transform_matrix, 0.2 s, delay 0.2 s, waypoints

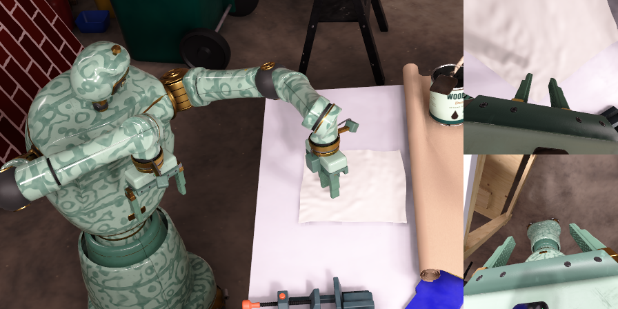R 472 -53 1056, 0 0 -100, 0 -100 0, 110. L 678 283 1004, 5 1 -100, 97 -24 5, 34. Camera 1564 -522 2188, -64 40 -66, 62 77 -13
right matrix: 1.000 0.000 0.000 0.472 0.000 -1.000 -0.002 -0.053 0.000 0.002 -1.000 1.056; gripper: 0.110
left matrix: 0.237 0.970 0.054 0.678 0.971 -0.238 0.008 0.283 0.021 0.051 -0.999 1.004; gripper: 0.034

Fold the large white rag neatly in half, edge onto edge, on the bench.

right matrix: 1.000 0.000 -0.001 0.472 0.000 -1.000 0.000 -0.053 -0.001 0.000 -1.000 1.056
left matrix: 0.508 0.861 0.008 0.679 0.861 -0.509 0.013 0.238 0.015 0.000 -1.000 1.003; gripper: 0.037
